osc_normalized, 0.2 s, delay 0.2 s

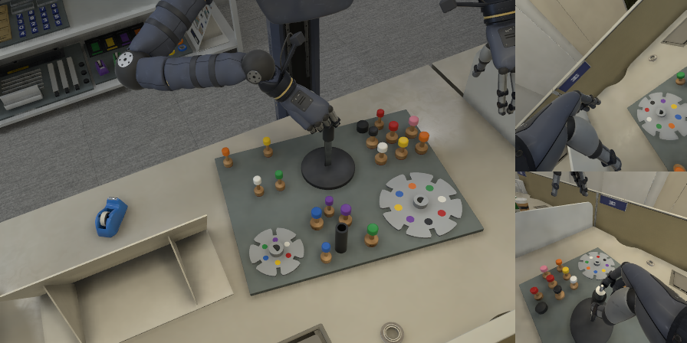R 446 -58 193, -23 40 -89, 87 50 0, 11, tips 15 30 124, 16 66 125, 6 45 62, -10 43 56, -22 42 51. L 571 250 303, 0 0 -100, -100 0 0, 96, tips 15 12 123, 21 -106 124, 4 -106 125, -13 -107 122, -28 -104 102. Camera 1249 -313 1045, -63 6 -77, 21 97 -10

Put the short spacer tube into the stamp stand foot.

[0.001, 0.000, -0.207, 0.000, 0.000, 0.000, 1.00, 0.000, 0.000, 0.000, 0.000, 0.000, 0.000, 0.000, 0.000, 0.000, 0.000, 0.000, 0.000, 0.000, 0.000, 0.000, 0.000, 0.000, 0.000, 0.000, 0.000, 0.000, -1.00, 0.000, 0.000, 0.000, 0.000, 0.000, 0.000, 0.000, 0.000, 0.000, 0.000, 0.000, 0.000, 0.000, 0.000, 0.000]
